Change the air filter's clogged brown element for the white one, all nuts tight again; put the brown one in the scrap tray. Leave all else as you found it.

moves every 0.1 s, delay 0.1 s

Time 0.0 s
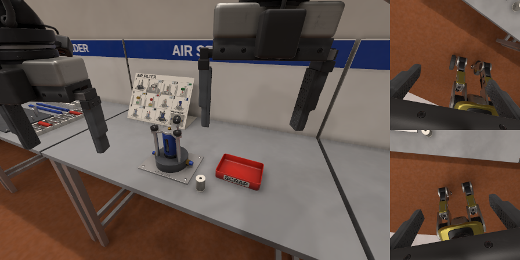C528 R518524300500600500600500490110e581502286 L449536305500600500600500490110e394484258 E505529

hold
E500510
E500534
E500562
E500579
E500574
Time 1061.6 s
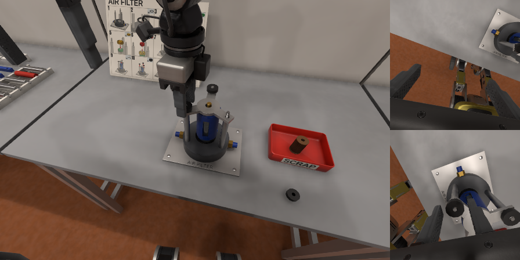C551 R495564319499600500533500594042e554483286 L449531307500600500600500491110e395478259 E505550

R500501500500450500500
R500500500500450500500
R500500500501449500500
R500501500501449500500
R500501500500450500500
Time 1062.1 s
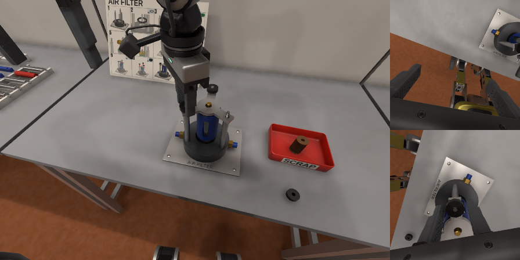C551 R495564319499600500458500591038e559489290 L449531307500600500600500491110e395478259 E505550

R500500500500450500500
R500500500500450500500
R500500500501450500500
R500500500501450500500
R500500499500449500500
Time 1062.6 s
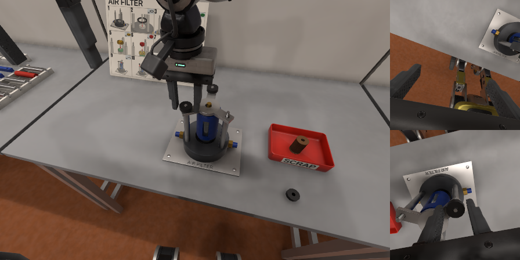C551 R495564319499600500401499511038e562496294 L449531307500600500600500491110e395478259 E505550

R500500500500449500500e502508503
R500500501500450500500
R500500500501450500500
R501500500501450500500
R500500499500450500500
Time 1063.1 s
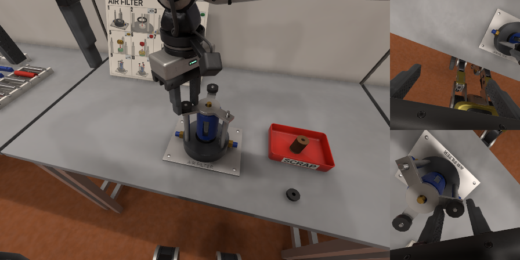C551 R495564319499600500432500426038e564501296 L449531307500600500600500491110e395478259 E505550

R500500499500450500500
R500500500500449500500
R500501500500449500500
R499501501501450500500e500506502
R500501501501450500500
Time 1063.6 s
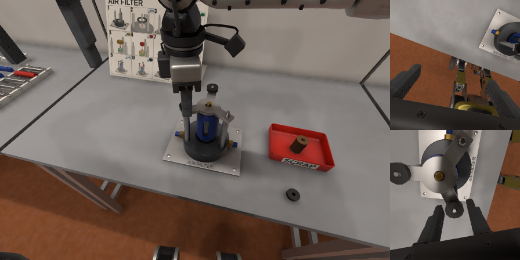C551 R495564319499600500520500402038e565507298 L449531307500600500600500491110e395478259 E505550

R500500500500449500500
R500500500500449499500
R500500500500450499500
R499500500500450500500
R500501500500450500500
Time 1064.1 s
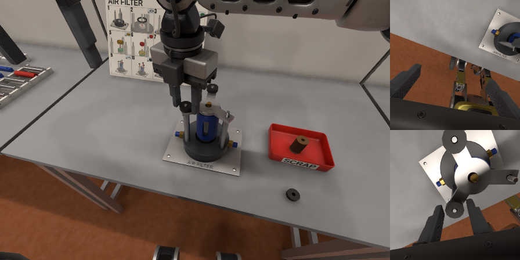C551 R495564319500600500591500458038e565510299 L449531307500600500600500491110e395478259 E505550

R500500500500450500500
R500500500500449500500e500503501
R499500500500453500500
R500500500501471500500
R500501500500489500500
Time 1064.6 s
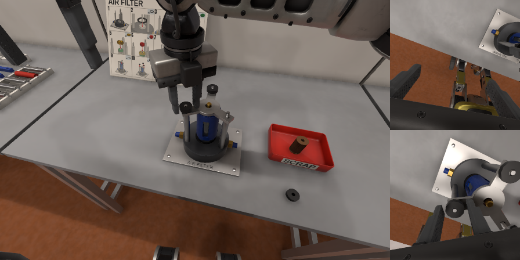C551 R495565319499600500592501539038e565514300 L449531307500600500600500491110e395478259 E505550

R500500500500498500500
hold
R500500500500500500462
hold
hold
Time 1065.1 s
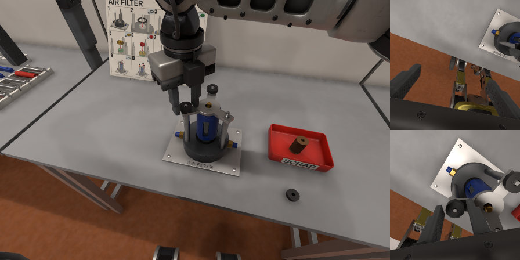C551 R495565319500600500584500555029e565514300 L449531307500600500600500491110e395478259 E505550

hold
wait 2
R500500500500514500500
R500501500500528500500
R500501500500533500500
R500501500500532500500
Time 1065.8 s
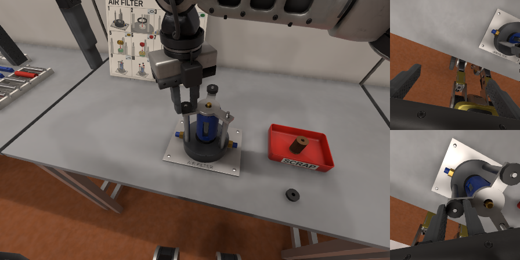C551 R495565319500600500593500537028e565514300 L449531307500600500600500491110e395478259 E505550

R500501500500532500500
R500501500500533500500
R500501500500533500500
R500501500500533500500e500494498
R500501500500533500500
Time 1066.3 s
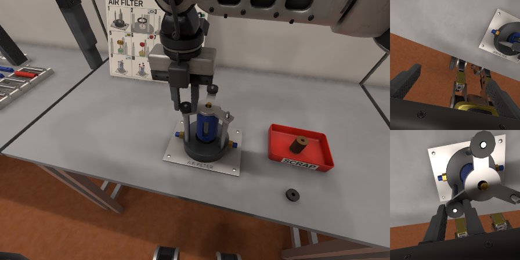C551 R495565319500600500597500478028e565512300 L449531307500600500600500491110e395478259 E505550

R500501500500533500500
R500501500500533501500
R500501500500532501500
R500501500499532500500
R501501500499533500500
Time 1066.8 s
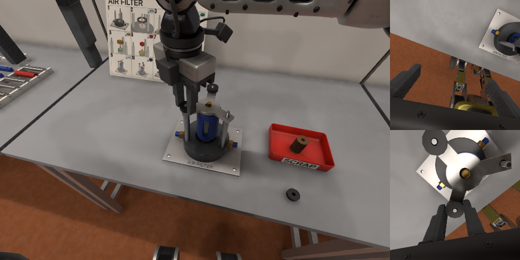C551 R495564319500600500571501430028e565509299 L449531307500600500600500491110e395478259 E505550

R501501500500533500500
R501501500500533500500e500492498
R501501500500533500500
R501501500500533500500
R501501500500533500500
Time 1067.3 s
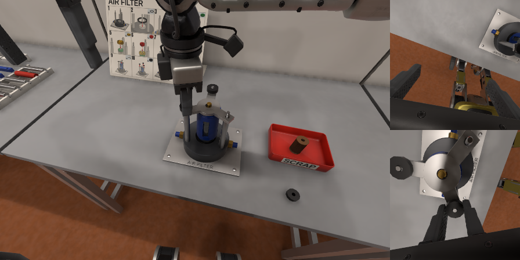C551 R495565319499600500512500401027e564506298 L449531307500600500600500491110e395478259 E505550

R501501500500532500500
R501501499500532500500
R501500499499533500500
R501501499499533500500
R501501499499530500500
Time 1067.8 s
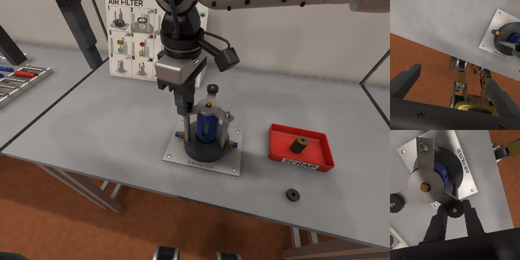C551 R495565319499600500453500412027e564504297 L449531307500600500600500491110e395478259 E505550

R501501499499519500500
hold
hold
hold
R501501499499505500500
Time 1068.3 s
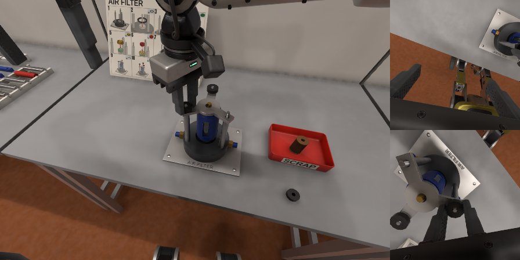C551 R495565319499600501429500429027e564502297 L449531307500600500600500491110e395478259 E505550

R501501499499510500500
R501501500499511500500e498495498
R501501500499511500500
R501501500499511500500
R501500499499511500500
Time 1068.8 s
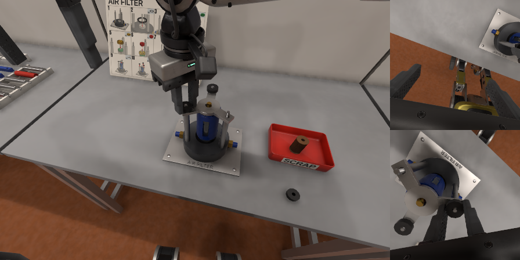C551 R495565319499600501419500441027e563500296 L449531307500600500600500491110e395478259 E505550

R500500499499512500500
R500500499499512500500
R500500499499511500500
R500500499499511500500
R499500499499511500500
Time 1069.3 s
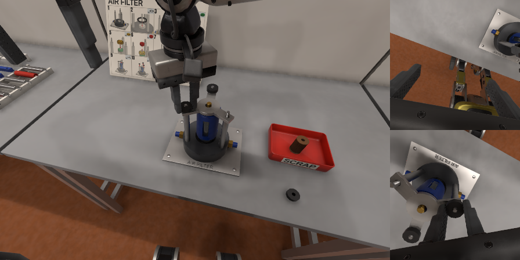C551 R495565319499600501408500460027e563499295 L449531307500600500600500491110e395478259 E505550

R499500499499512500500
R499500499499512500500
R499500499499511500500
R499500499499511500500
R499500499500512500500
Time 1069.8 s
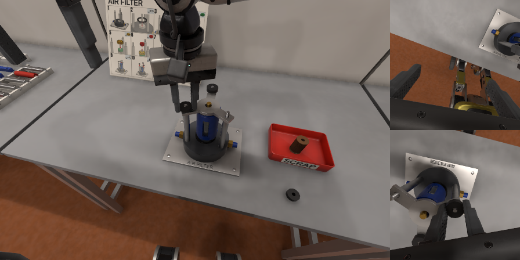C551 R495565319500600500402500481027e562498295 L449531307500600500600500491110e395478259 E505550

R499500499500512500500
R499500499500511500500
R499500499500511500500
R500500500500511500500
R500500500500511500500
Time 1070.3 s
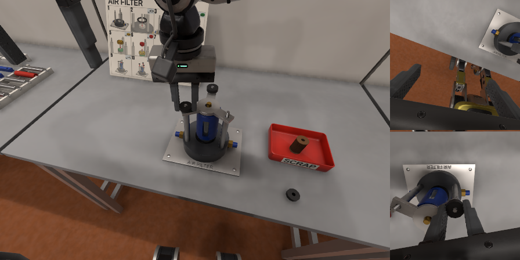C551 R495565319500600500400500503027e562497294 L449531307500600500600500491110e395478259 E505550

R499500500500512500500
R499500500500512500500
R499500500500511500500
R499500500500511501500
R499500500500512501500
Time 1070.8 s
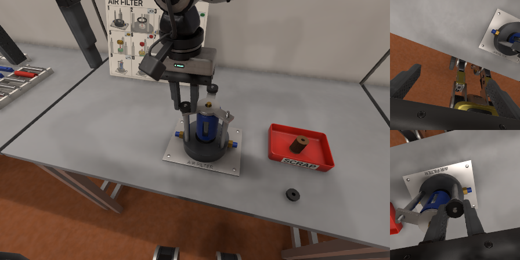C551 R495565319500600500403500524027e561495294 L449531307500600500600500491110e395478259 E505550

R499500499500512500500
R499500499500511500500
R499500499500511501500
R499500499500512500500
R500500499499512500500
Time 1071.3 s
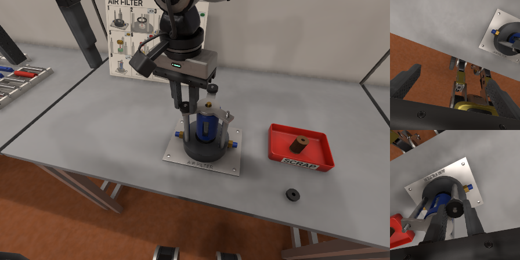C551 R495565319500600500409500542027e561494293 L449531307500600500600500491110e395478259 E505550

R499500499499511501500
R499500499500511500500
R499500499500512500500
R499500499500512500500
R499500499500512501500
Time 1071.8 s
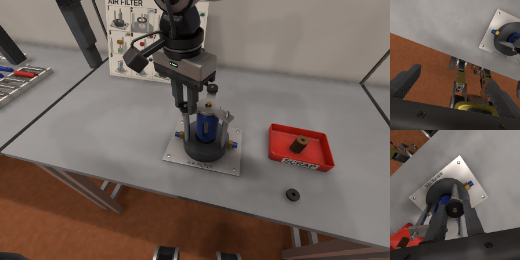C551 R495565319500600500422500563027e560493292 L449531307500600500600500491110e395478259 E505550

R500500499500511501500
R500500499500511500500
R499500499500512500500
R499500499500512500500
R499500499500512501500
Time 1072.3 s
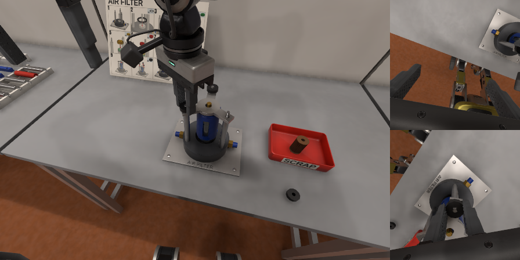C551 R495565319500600500437500578027e559491292 L449531307500600500600500491110e395478259 E505550

R499500499500512501500
R500501499499513500500
R500501500499512500500
R500501500500509500500
R500501500500507500500
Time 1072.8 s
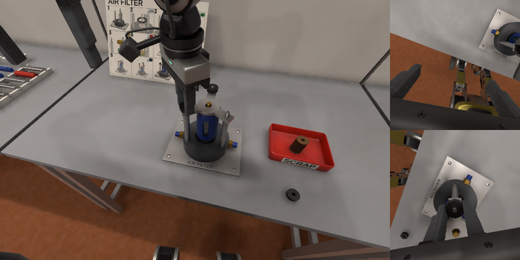C551 R495565319500600500455500589027e559490291 L449531307500600500600500491110e395478259 E505550

R500501500500506500500
R499501500500505500500
R499501500500505500500
R499501500500506500500
R499501500500506501500
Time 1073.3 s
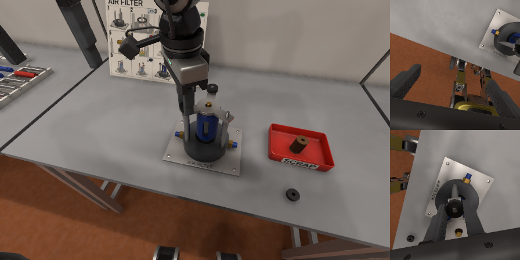C551 R495565319500600500462500593027e558489291 L449531307500600500600500491110e395478259 E505550

R499501500500505501500
R499501499500505500500
R499501499500506500500
R499501499500506500500
R499501499500505501500
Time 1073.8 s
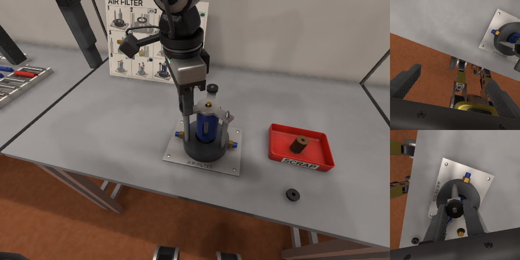C551 R495565319500600500469500595027e558489290 L449531307500600500600500491110e395478259 E505550

R499501499500506501500
R499501499499506500500
R499501500499506500500
R499501500500506500500
R499501500500506501500
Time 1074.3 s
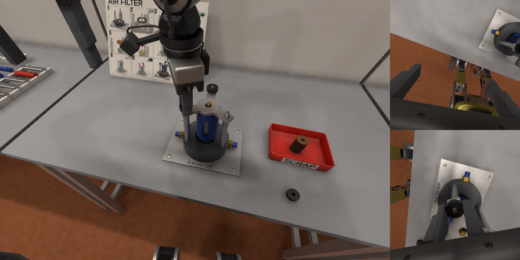C551 R495565319500600500475500597027e557488290 L449531307500600500600500491110e395478259 E505550

R500500500500499500500
hold
hold
hold
hold
R500500500500499500515
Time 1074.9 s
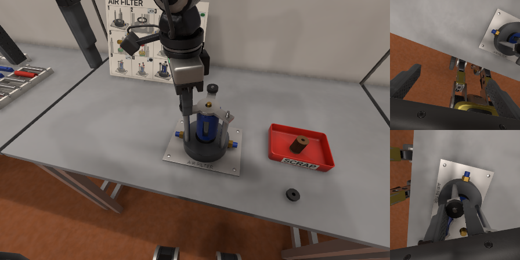C551 R495565319500600500477500597027e557488290 L449531307500600500600500491110e395478259 E505550

hold
R500500500500500500500
hold
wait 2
R500496501
R500492501500499500500
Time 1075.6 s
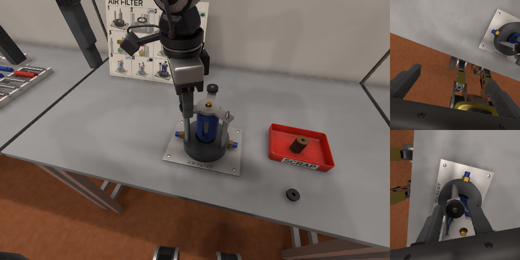C551 R495565319500600500477500597042e557488290 L449531307500600500600500491110e395478259 E505550

R500489501500493500500
R501487500500487500500
R502486499500484500500
R503487498500483500500
R505489496500483500500
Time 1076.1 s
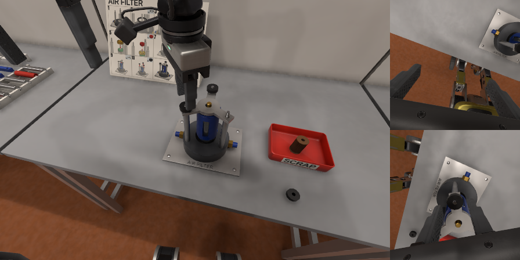C551 R496558319500600500459500591042e559487289 L449531307500600500600500491110e395478259 E505550

R508491496500483500500
R510494496500483500500
R511497495500483500500
R512499494500483500500
R512500495500483500500
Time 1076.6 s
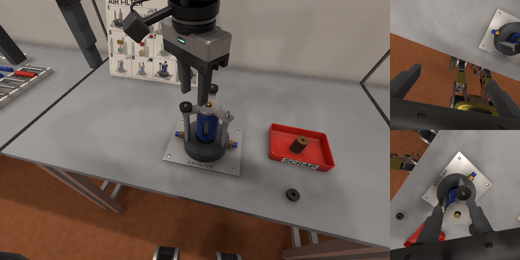C551 R500555317500600500432499573042e565487289 L449531307500600500600500491110e395478259 E505550

R513501496500483500500
R513500496500483500500
R513500495500483500500
R513501494500483500500
R513502494500483500500
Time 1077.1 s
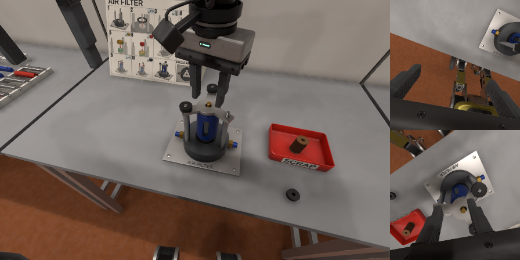C551 R507555314499600501412499548042e573489288 L449531307500600500600500491110e395478259 E505550

R513501494500483499500
R512501494500484499500
R511501495500484500500
R512501495500483500500
R513501495500483500500
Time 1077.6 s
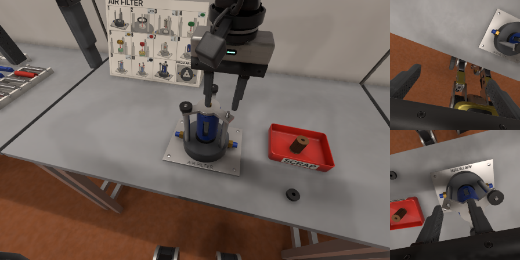C551 R514555311499600501402499518042e581491287 L449531307500600500600500491110e395478259 E505550

R512501494500483500500
R512501493500483500500
R512501493500483500500
R513501494499483500500
R513501495499483500500
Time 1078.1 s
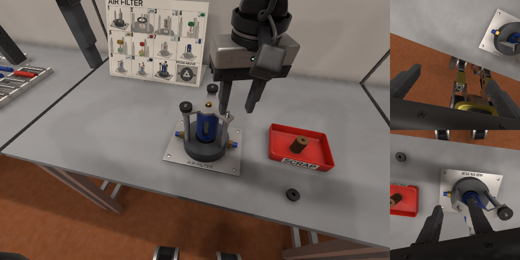C551 R520556308499600501401499489042e589494285 L449531307500600500600500491110e395478259 E505550

R513501495500483500500e512502494
R513501495500483500500
R513501495500483500500
R513502495500483500500
R512503495500483500500
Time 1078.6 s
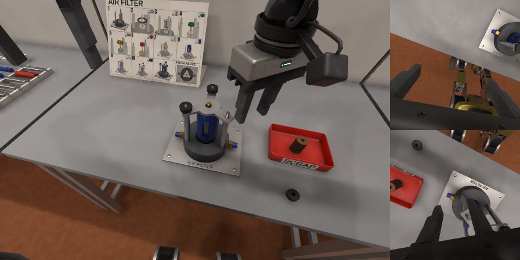C551 R527557305499600500409499458042e596497282 L449531307500600500600500491110e395478259 E505550

R512503495500483499500
R512503495500483499500
R512503493500483500500
R512503492500483500500
R512504493500483500500
